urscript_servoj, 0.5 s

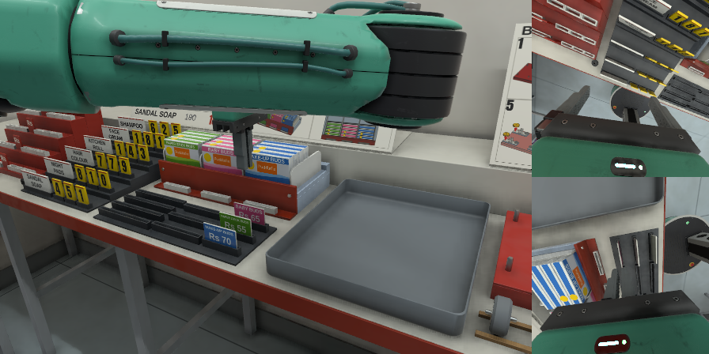R joints 71 70 -75 123 -97 91 -25, 468 -342 969, 0 0 -100, -97 22 0, 5. L joints 76 45 -57 107 87 -115 58, 557 249 1102, 0 0 -100, 0 -100 0, 110. Torso joints 657. Base. Camera -194 -627 1226, 87 32 -38, 33 -94 -5
servoj([1.2413, 1.2221, -1.3013, 2.1401, -1.6926, 1.5931, -0.4450]) # right
rq_move(242) # right
servoj([1.3325, 0.7938, -0.9969, 1.8625, 1.5177, -2.0005, 1.0090]) # left
rq_move(0) # left
set_torso([0.657])
set_base([0.000, 0.000, 0.0000])

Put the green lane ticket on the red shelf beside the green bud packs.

servoj([1.1172, 1.2798, -1.3513, 2.2544, -1.8148, 1.4790, -0.3738]) # right
rq_move(237) # right
servoj([1.3326, 0.7929, -0.9976, 1.8608, 1.5164, -2.0004, 1.0078]) # left
set_base([0.000, 0.000, 0.0002])
